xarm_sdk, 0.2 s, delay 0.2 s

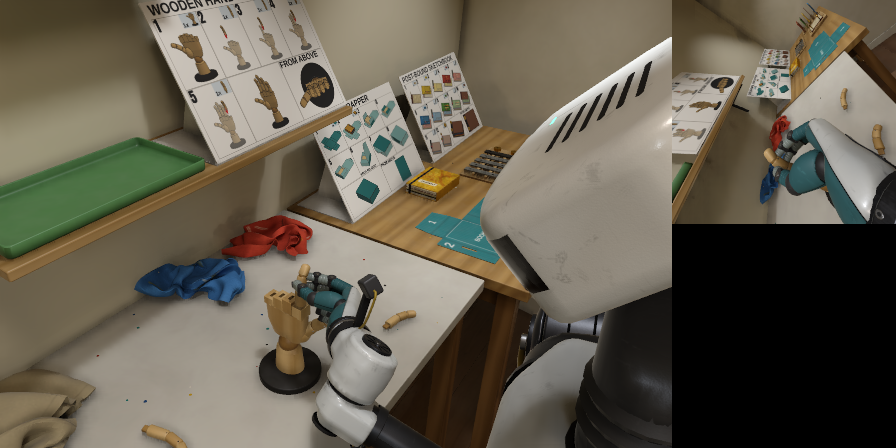R 436 -389 215, 98 -21 0, -20 -93 -29, 10, tips 15 34 124, 23 59 125, 6 60 125, -10 43 56, -22 42 51. Base. Camera 61 258 761, 38 -78 -50, -90 -44 0
arm.set_servo_cartesian([436.4, -388.9, 214.8, -89.6, -72.9, -102.5])
arm.set_gripper_position(91)
arm.move_thumb(15.0, 34.3, 123.6)
arm.move_index(23.5, 59.3, 125.1)
arm.move_middle(6.1, 59.9, 124.7)
arm.move_ring(-10.0, 42.6, 56.0)
arm.move_little(-21.6, 41.6, 51.1)
base.move(0.0, 0.0, 0.0)

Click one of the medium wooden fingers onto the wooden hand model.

arm.set_servo_cartesian([437.2, -388.4, 210.2, -90.4, -72.9, -101.7])
arm.set_gripper_position(0)
arm.move_thumb(16.2, 51.3, 117.6)
arm.move_index(22.1, 50.7, 122.2)
arm.move_middle(6.0, 52.1, 121.6)
arm.move_ring(-10.1, 42.9, 55.9)
arm.move_little(-21.2, 41.6, 51.1)
base.move(0.0, 0.2, 0.0)
